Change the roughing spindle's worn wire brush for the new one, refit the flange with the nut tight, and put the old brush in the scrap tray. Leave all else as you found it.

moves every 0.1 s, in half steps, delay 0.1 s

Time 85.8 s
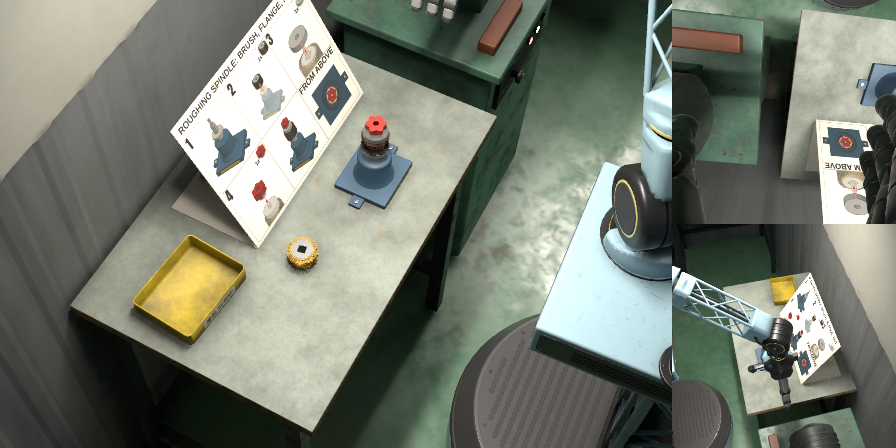C558 R553836598500600500456500410152t500408676i530590678m500590678r470590678e616717514

hold
Ri500503499r500503499
Ri500513494r500513494
Ri500520490r500520490
Ri500528483r500528483
Ri500522485r500522485
Ri500512491r500512491
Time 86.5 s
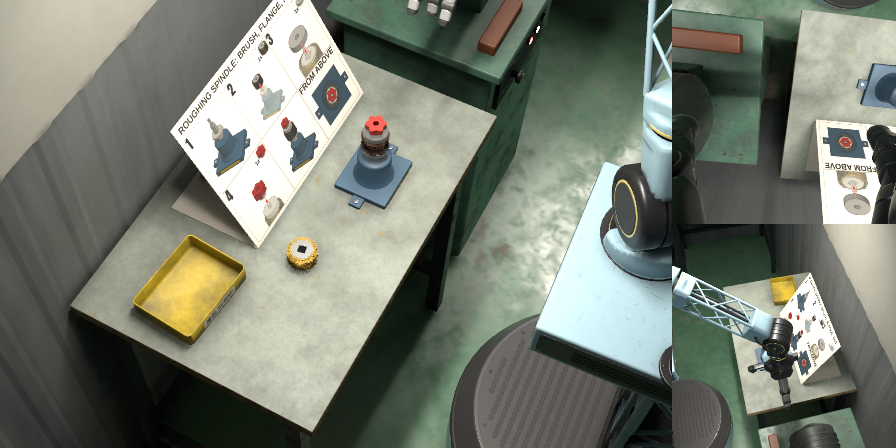C558 R553836598500600500456500410152t500407676i530615665m500590678r470615665e616717514

Ri500506495r500506495
Ri500503497r500503497
hold
R496502491500510500500t500501501m500498501
R486504477500524500500t500505502i500501499m500493503r500501499
R480506466500534500500t500502500i500503497m500499500r500503497
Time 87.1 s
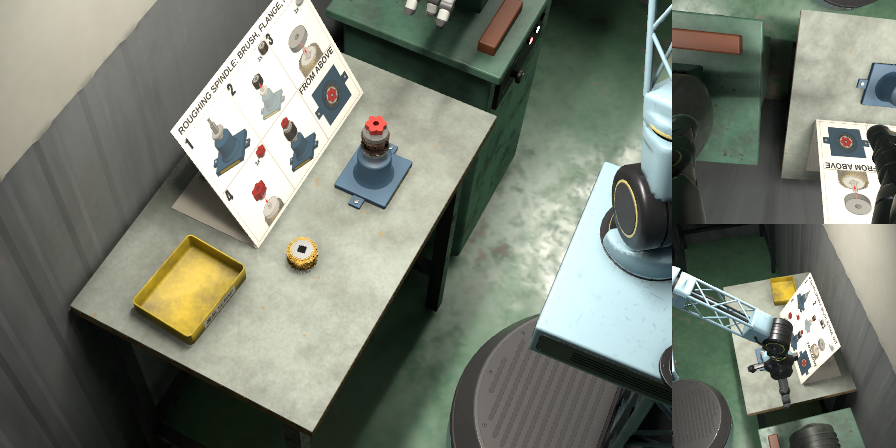C558 R553836597500600500454500411152t500407676i530621660m500590678r470621660e615717514

R480506464500536500500t500503500m500499500
R480506466500536500500t500506502i500502498m500490503r500502498
R480506466500536500500t500499499i500504496m500501499r500504496
R480506466500536500500t500502499m500500498
R482506466500534500500m500502497
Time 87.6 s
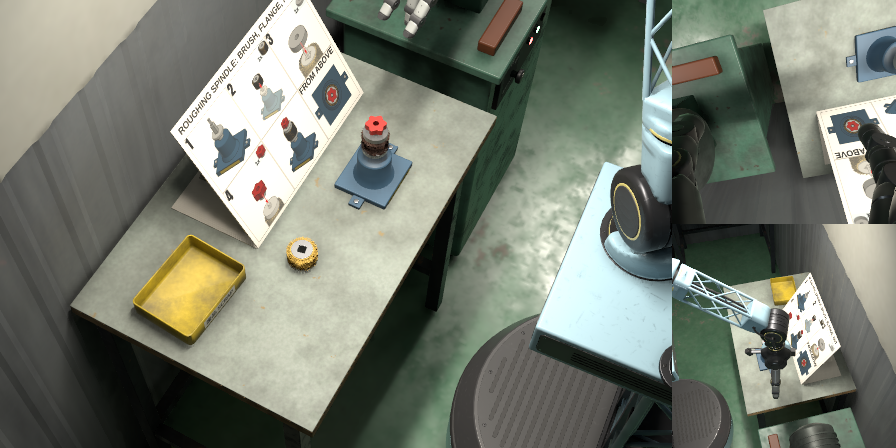C558 R547838588500600500427500432146t500413678i530620661m500582681r470620661e613715509

R480506466500534500500t500503499m500499499
R480506468500536500500t500503499m500496499
R480506466500536500500t500504500m500496500
R480506466498534502500t500504500m500496500
R480504466500534502500m500495500
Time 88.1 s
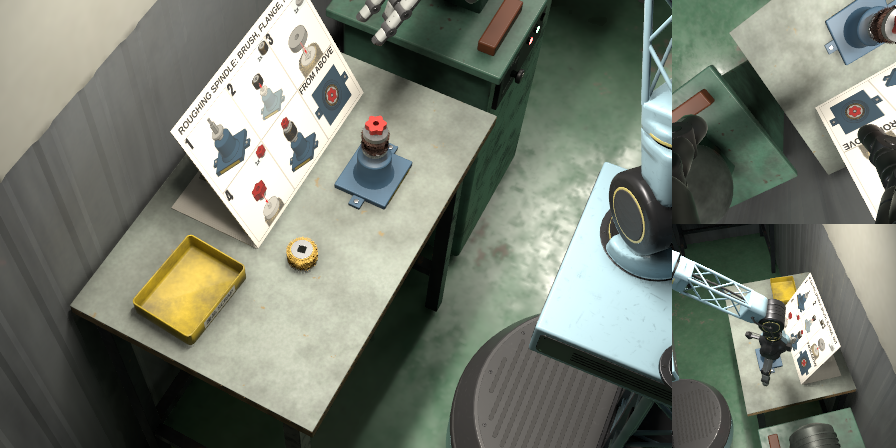C558 R542840579500600501408501460141t500416676i530620661m500581678r470620661e611714505

R482506466500536500500t500503500
R482506464500536500500m500496500
R480506464500536500500t500503500m500497500
R480506466500536500500m500496500
R480506466498534500500t500503500m500496500
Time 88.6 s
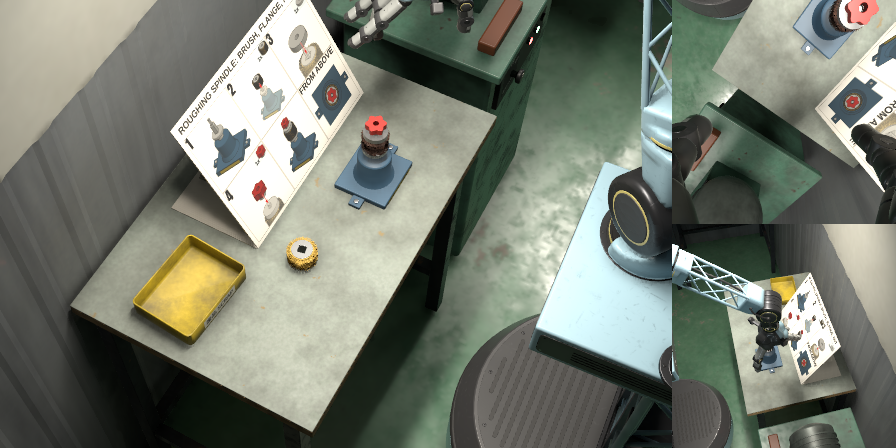C558 R537841569500600501400500493131t500421676i530620661m500575678r470620661e609714501

R480506466498534502500t500503500m500496500
R480506466500536502500t500504499m500497500
R480506466500536500500m500496500
R480508466500534500500t500503500
R480508466500534500500t500503500m500496500
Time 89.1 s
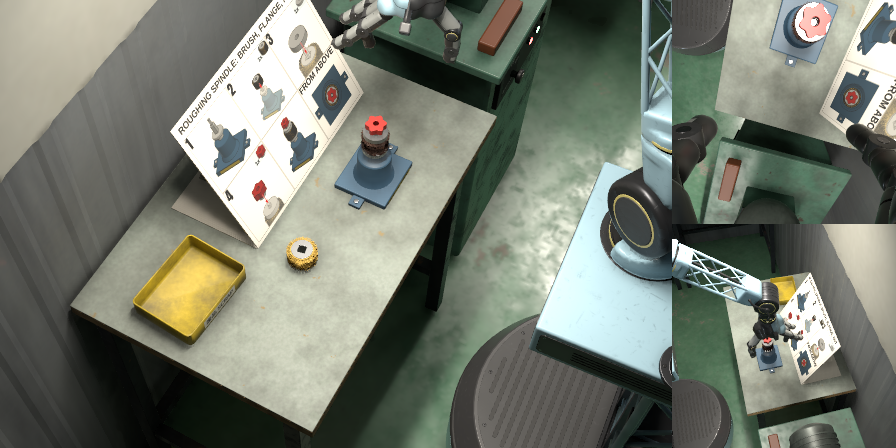C558 R531843560500600500404500527120t500426676i530620661m500569678r470620661e607713498

R480506464500536500500t500504500m500496500
R480506464500536500500t500504500m500495500
R480506466500534500500t500504500
R480504466500534502500t500504500m500496500
R480504466500536502500t500504500
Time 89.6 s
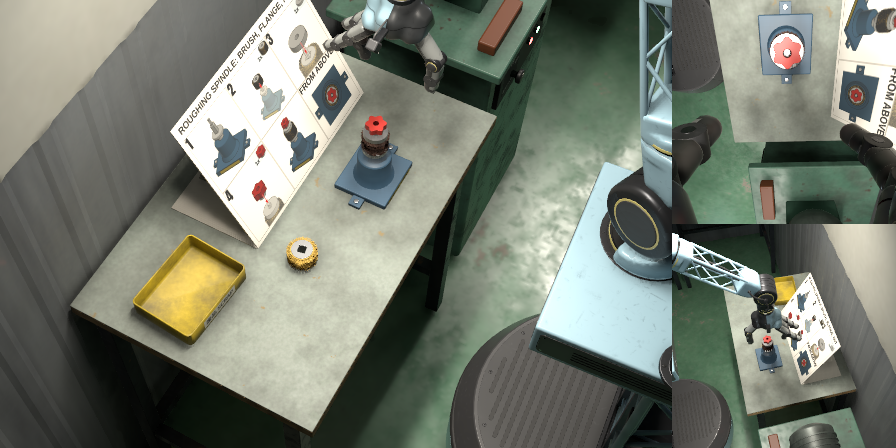C558 R526845550501600501418500558110t500430676i530620661m500563678r470620661e605713495

R487504473498526500500t500504500
R494502489498510500500t500504500
Rt500504500
R500500500i500504497m500493500r500504497
R500500498500500500500t500501500i500505496m500499500r500505496
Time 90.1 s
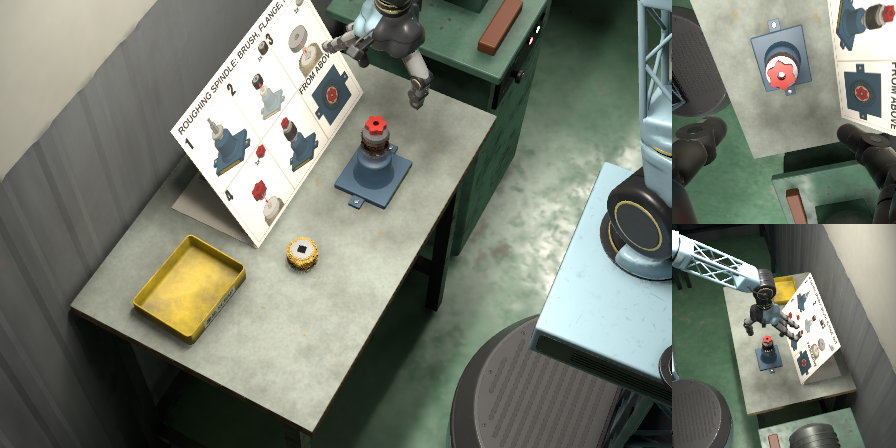C558 R523846545500600500430500572103t500435676i530620661m500561678r470620661e604713494

Rt500501500m500498500
R500500500500504500500m500502500
R498506500500516500500m500498500
R496510497500530500500t500505500i500499500m500492500r500499500
R497510495500536500500t500504500i500501499m500499500r500501499
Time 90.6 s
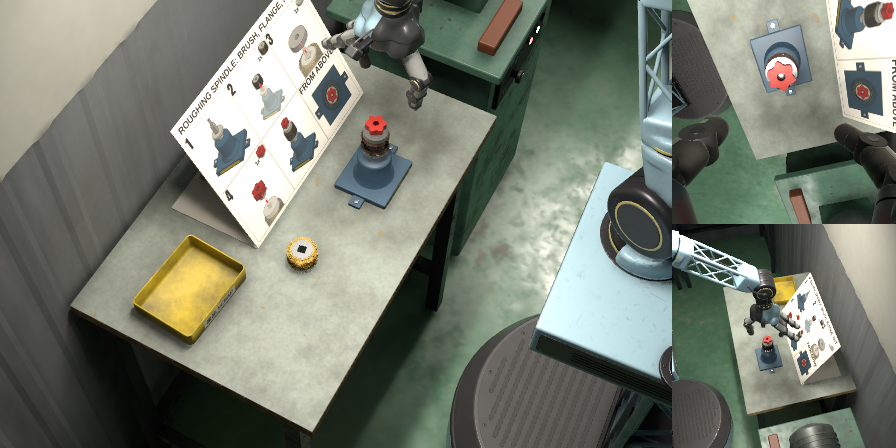C558 R523846545500600500434500575099t500436676i530623658m500558678r470623658e604713494

R497508495500536500500t500505500m500495500
R497508495500536500500t500509500i500500499m500490499r500500499
R495508495500536500500t500501500i500504497m500500499r500504497
R495508493500536500500m500501500
R497508495500536500500t500501500i500503497m500504501r500503497
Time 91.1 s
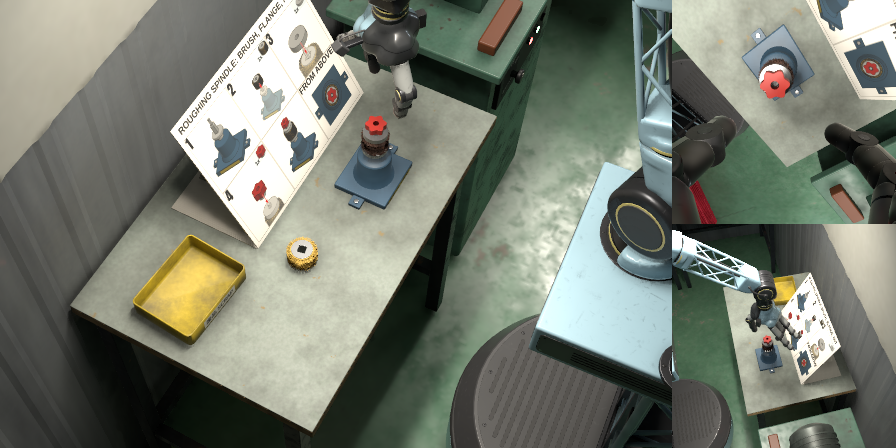C558 R522849544501600500464500593081t500444676i530619662m500548678r470619662e602713494

R497510495500534500500i500504496r500504496
R497510495502534500500t500502500i500503497m500499500r500503497
R497510495502536500500m500499500
R497508495500536502500t500504500i500503497m500493500r500503497
R495510493500536502500t500502500i500504496m500498500r500504496
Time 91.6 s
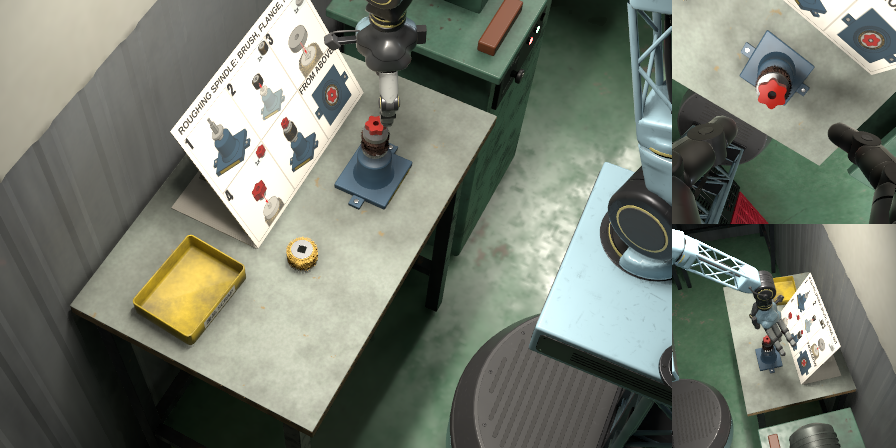C558 R521851542500600500497500600085t500444676i530621661m500552678r470621661e600714494

R497510493500536500500t500505500m500497500
R497510493500536500500i500504496m500494500r500504496e495502507
R495510495500534500500t500508499i500501499m500487498r500501499
R496510497500534500500t500502500i500505495m500499500r500505495
R495510495500536500500i500506495m500501500r500506495
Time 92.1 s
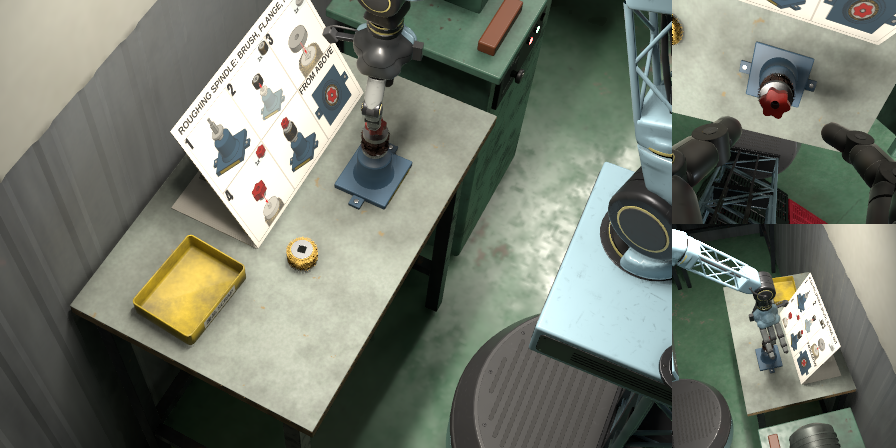C558 R519854541500600500531500595071t500449676i530619662m500543678r470619662e599714495

R497508493500536500500t500501501i500503497m500505501r500503497
R497508493500536500500t500502500i500505495m500500501r500505495
R497510493500536500500m500497500
R497510495500536500500t500506499i500503497m500490498r500503497
R497508495500534500500t500503500i500506495m500498500r500506495
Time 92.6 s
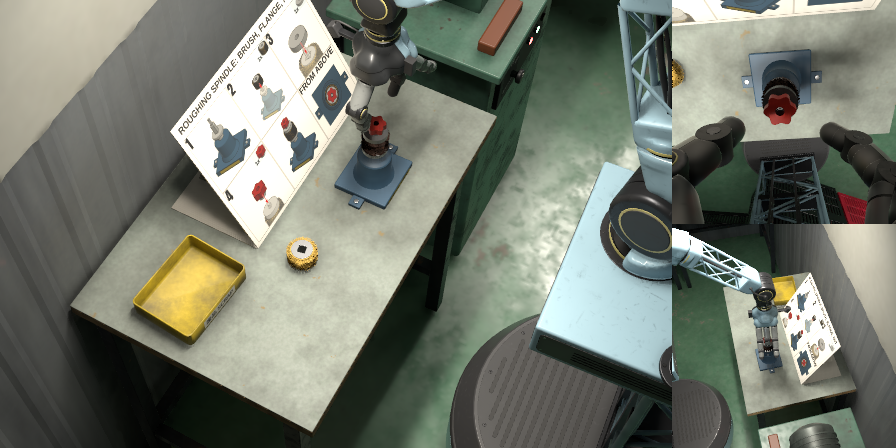C558 R518857539500600500562500579069t500452676i530619662m500544678r470619662e596715494

R497508493500534500500t500504500i500505495m500496500r500505495
R497510493500536500500t500508499i500502498m500490498r500502498
R497508495500532500500t500502500i500504496m500501500r500504496
R498504498500520500500i500503497r500503497
Ri500503497r500503497
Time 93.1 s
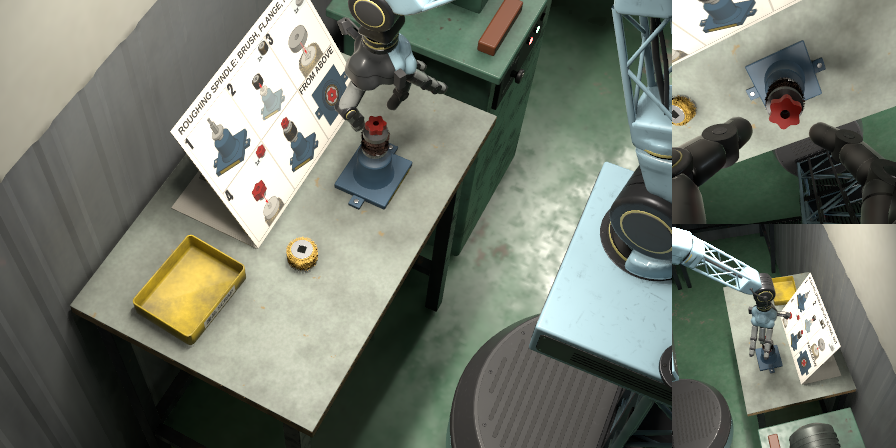C558 R518859538500600500584500555051t500459675i530619662m500534677r470619662e594715494

Ri500503497r500503497
Ri500506494r500506494
R500502500t500501500m500499500
R500510500t500503500i500506494m500495500r500506494
R500518500t500501500i500506494m500499500r500506494
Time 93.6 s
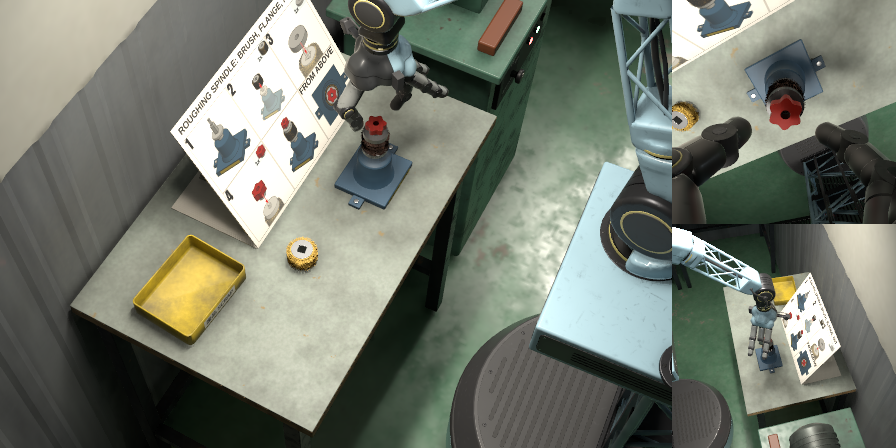C558 R518860538500600500585500552059t500458676i530619662m500540678r470619662e594715494

R500520502t500502500i500506495m500498500r500506495
R500520502t500506499i500504497m500491498r500504497
R500520502t500501500i500505495m500499500r500505495
R500520502t500504500m500498500
R500520500502502500500t500503500i500501499m500497500r500501499
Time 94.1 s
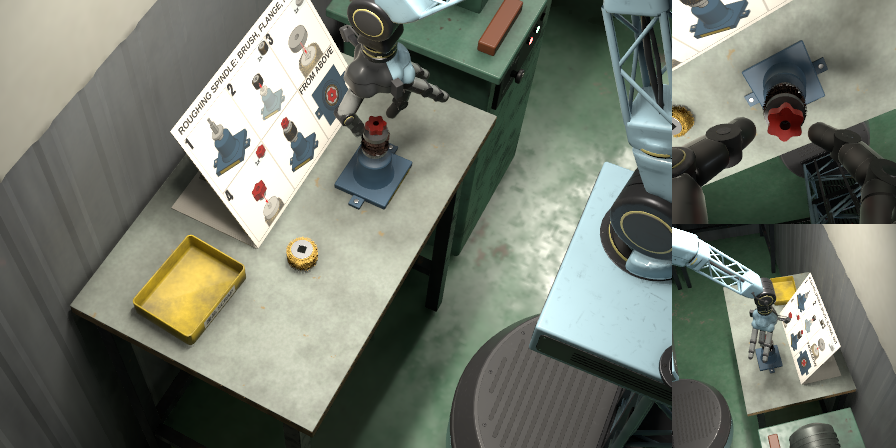C558 R517865538500600499585500552049t500462675i530623659m500534677r470623659e591717496

R500518500t500508499i500495504m500488498r500495504
R500512500t500501501i500501499m500500501r500501499
hold
Rt500498501
Rt500502500m500498500
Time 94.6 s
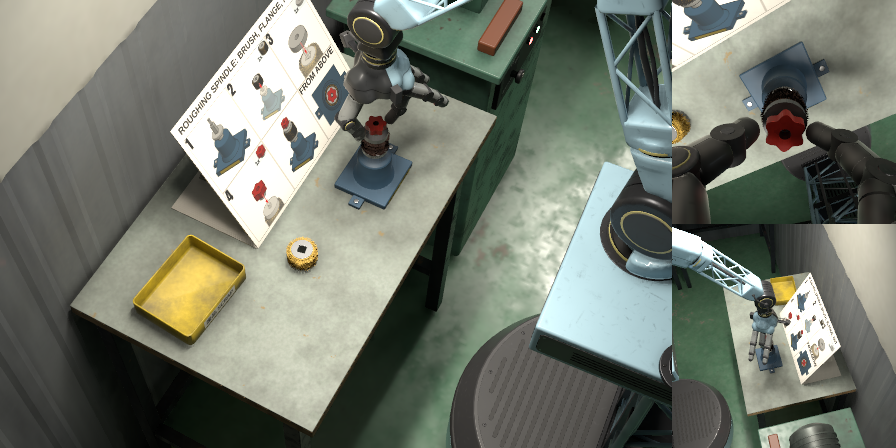C558 R517868538500600500586500552044t500465676i530624657m500532678r470624657e588718497

Rt500506500m500495500
hold
Rt500505500m500495500
Rt500505500m500495500
Rt500505500m500495500
Rt500505500m500500499
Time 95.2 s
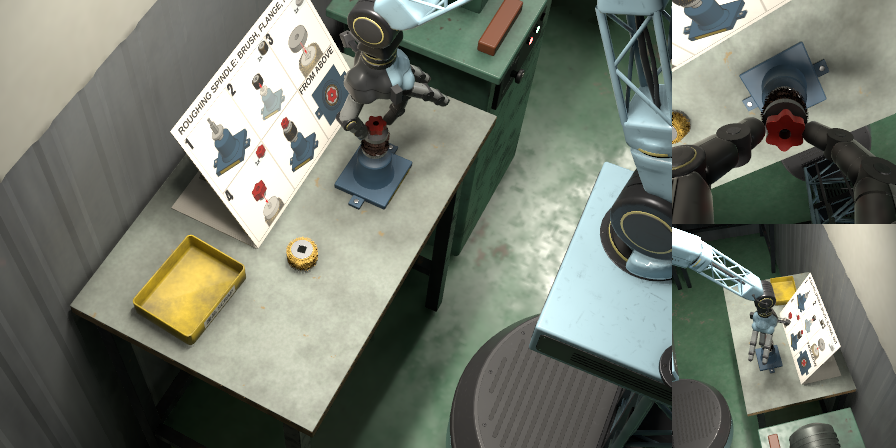C558 R517868538500600500586500552033t500471676i530624657m500527678r470624657e588718497

Rt500501499m500498499
Rt500510496i500497503m500482494r500497503
Rt500519492i500494505m500468487r500494505
Rt500525489i500493506m500460481r500493506
Rt500524490i500492506m500462482r500492506
Rt500524490i500492506r500492506
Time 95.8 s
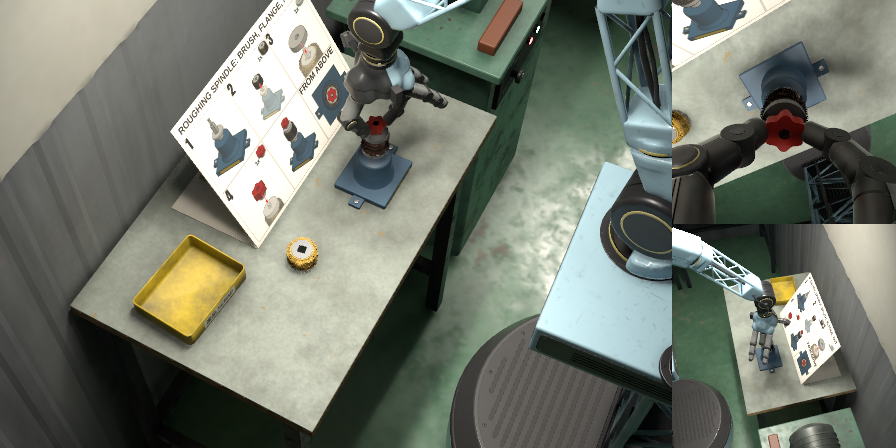C558 R517869539500600500586500551026t500475675i530620661m500524678r470620661e588718497

Ri500492506r500492506
Ri500492505r500492505
Ri500492505r500492505
Ri500492505r500492505
R498496500i500492505r500492505
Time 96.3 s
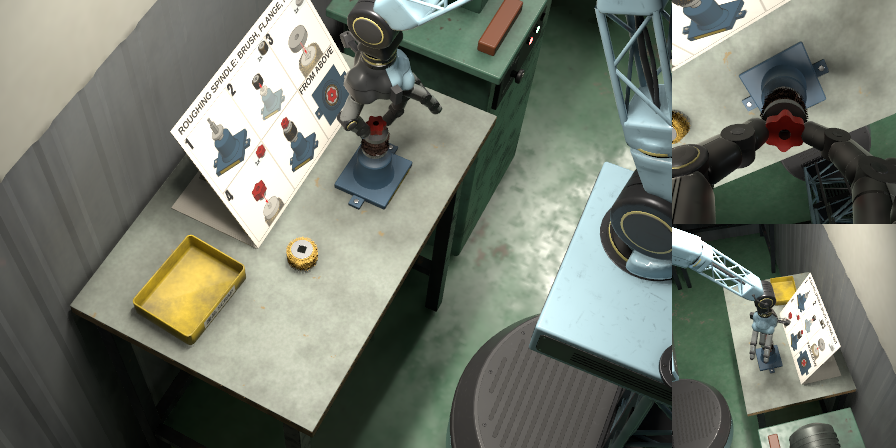C558 R517869538500600500586500552026t500475675i530608669m500524678r470608669e588718497

Ri500492504r500492504
Ri500493503m500462482r500493503
hold
Ri500496502r500496502
hold
R498496500500492502500
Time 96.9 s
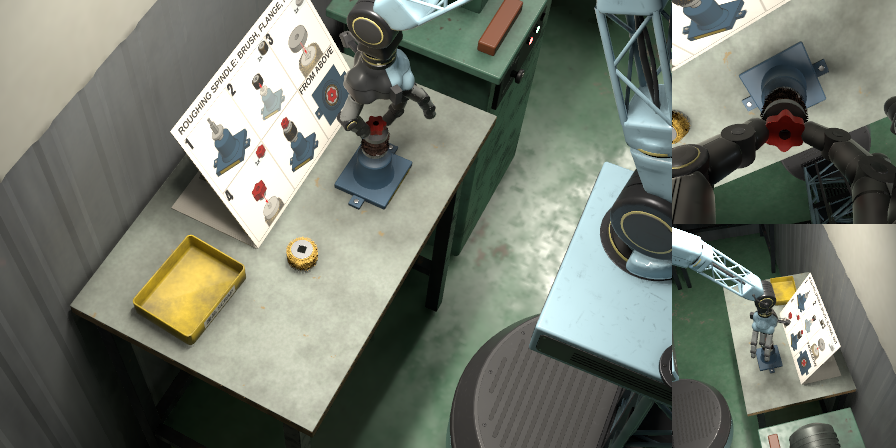C558 R517869538500600500586499551026t500475675i530596675m500524678r470596675e588718497

R498496500500480502500
R498496500500472500500
R498496500498468500500
R500496500498468500500
R500496500500468502500
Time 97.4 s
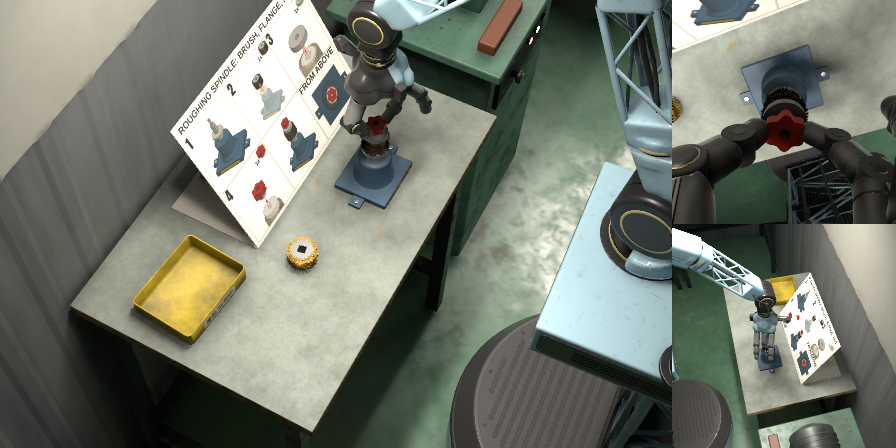C558 R517868538501600500575500566026t500475675i530594677m500524678r470594677e589718498

R498496500500466502500
R498496500500464500500
R498496500500464500500
R500496500500464502500e512500512
R500496500500464502500
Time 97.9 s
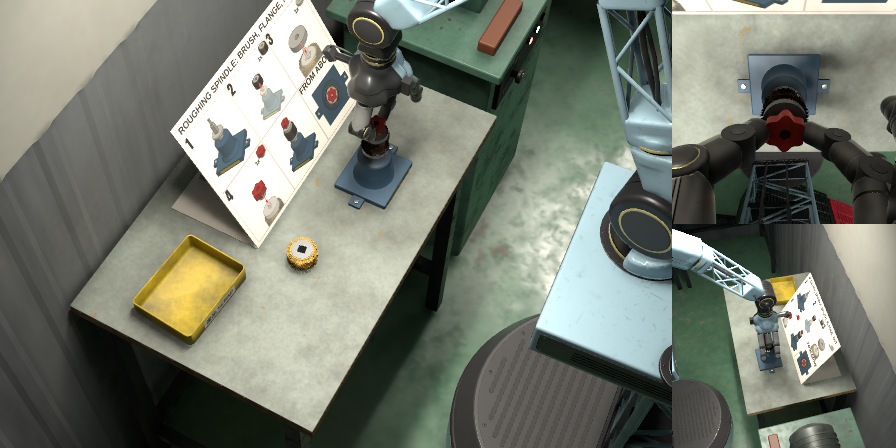C558 R517868538501600500550500587026t500475675i530594677m500524678r470594677e590718499

R498496500500462500500
R498498500500462500500
R498498502498464500500
R498496502498464500500
R498496500500462502500
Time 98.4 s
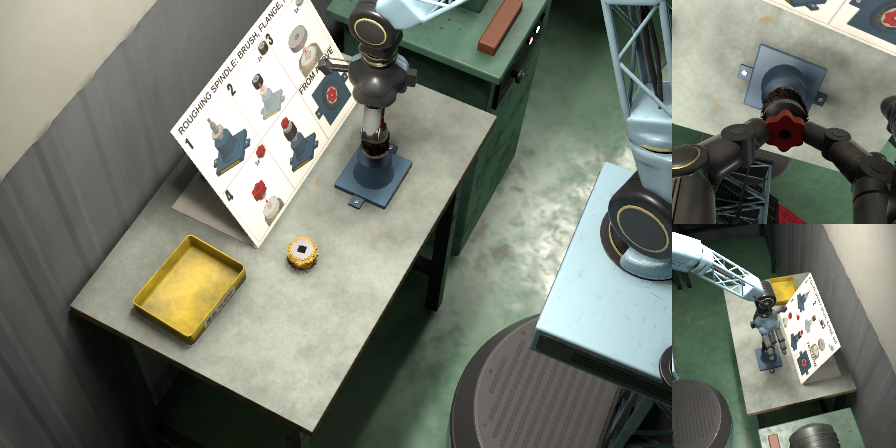C558 R518868538500600500518500598026t500475675i530594677m500524678r470594677e591718502

R498498500500472502500
hold
hold
R498496500500494500500
R498498500500464500500
